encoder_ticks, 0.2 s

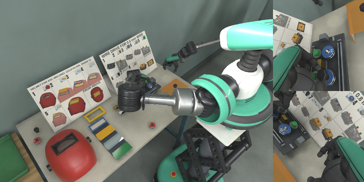R joints 79 47 -92 116 49 -59 53, 457 -54 152, 0 1 -100, 89 45 0, 32, tips 15 14 124, 15 79 125, 6 44 74, -10 40 66, -21 39 59. L joints 100 55 -123 101 105 -28 -23, 478 167 104, 0 1 -100, -54 84 1, 11, tips 16 -28 124, 15 -64 125, 7 -45 63, -10 -42 56, -22 -42 51. Torso joints 361. Base. Camera -219 730 1032, 55 -41 -73, -60 -80 0
2948,2577,1005,3370,2600,1378,2655,32,15,14,124,15,79,125,6,44,74,-10,40,66,-21,39,59,3189,2675,645,3202,3239,1725,1784,11,16,-28,124,15,-64,125,7,-45,63,-10,-42,56,-22,-42,51,361,0,0,2048

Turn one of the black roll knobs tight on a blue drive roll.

2939,2574,999,3362,2591,1387,2657,33,15,14,124,15,79,125,6,43,73,-10,40,66,-21,39,59,3026,2665,841,3098,3367,1565,1457,0,16,-42,120,17,-51,121,7,-45,63,-11,-42,56,-21,-41,51,369,0,0,2048
